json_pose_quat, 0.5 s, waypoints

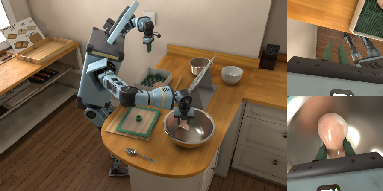R 508 -534 68, 0 1 -100, 98 -18 0, 41. L 359 252 190, 0 1 -100, -50 -86 0, 18. Base. Camera 275 -1629 1107, 0 81 -59, 100 -5 -6
{"right": {"position": [0.508, -0.534, 0.068], "rotation": [0.001, -0.768, -0.641, -0.004], "gripper": 0.041}, "left": {"position": [0.359, 0.252, 0.190], "rotation": [0.002, -0.966, 0.260, 0.002], "gripper": 0.018}, "base": [0.000, 0.000, 0.000]}

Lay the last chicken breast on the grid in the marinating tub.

{"right": {"position": [0.507, -0.533, 0.026], "rotation": [0.002, -0.767, -0.641, -0.005], "gripper": 0.081}, "left": {"rotation": [0.002, -0.966, 0.260, 0.003]}}
